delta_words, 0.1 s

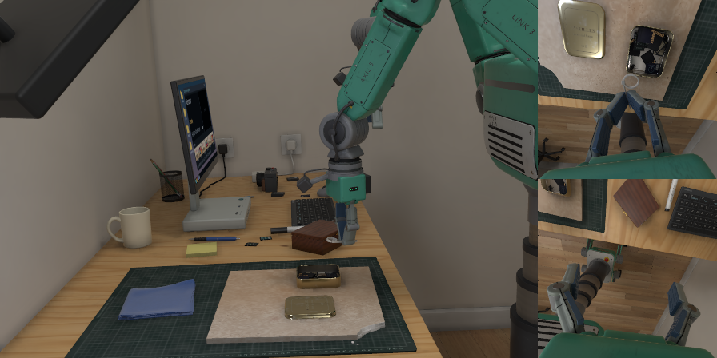R 243 171 1337, 0 100 0, 7 0 100, 116. L 132 355 1048, -1 100 1, -30 -1 95, 2. Base. Camera 469, -1 21 98, 100 6 0

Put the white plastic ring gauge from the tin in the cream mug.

R left 1 away 1 tipaway 0 L right 3 up 1 near 2 tipaway 0 close 2 B500500500
